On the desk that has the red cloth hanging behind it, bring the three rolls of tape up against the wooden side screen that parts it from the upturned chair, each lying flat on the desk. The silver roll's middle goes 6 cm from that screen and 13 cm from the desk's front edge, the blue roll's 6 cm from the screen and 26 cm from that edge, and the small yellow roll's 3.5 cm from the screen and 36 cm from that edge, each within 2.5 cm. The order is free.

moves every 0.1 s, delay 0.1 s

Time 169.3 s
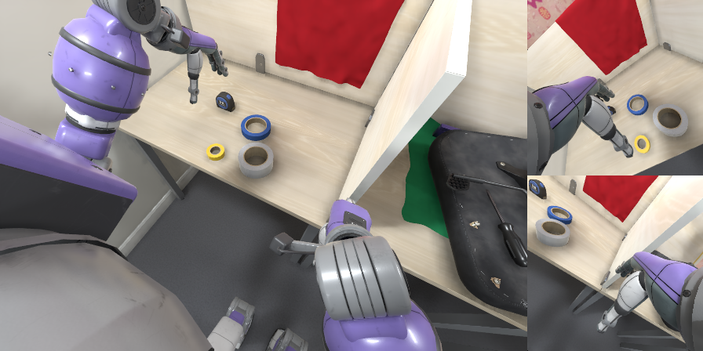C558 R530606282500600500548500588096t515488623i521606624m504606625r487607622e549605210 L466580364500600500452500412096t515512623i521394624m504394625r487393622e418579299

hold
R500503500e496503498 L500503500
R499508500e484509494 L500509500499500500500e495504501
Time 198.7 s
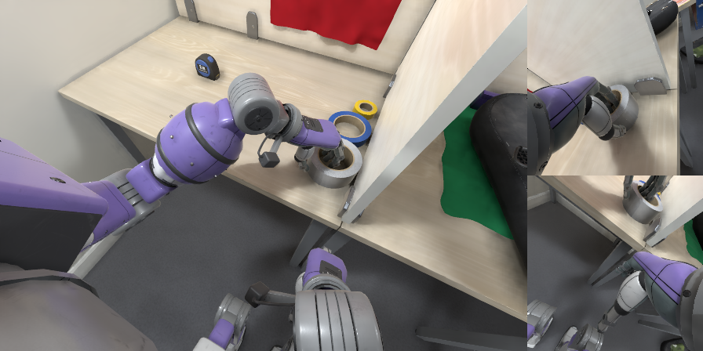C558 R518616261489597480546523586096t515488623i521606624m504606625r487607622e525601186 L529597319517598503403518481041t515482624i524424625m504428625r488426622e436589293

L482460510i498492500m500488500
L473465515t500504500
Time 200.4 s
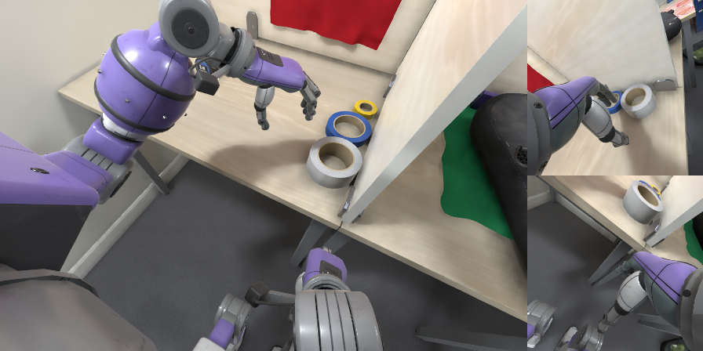C558 R518616261489597480546523586096t515488623i521606624m504606625r487607622e525601186 L510575330517598503403517481070t515496625i521411625m504411625r488411622e426578302

done
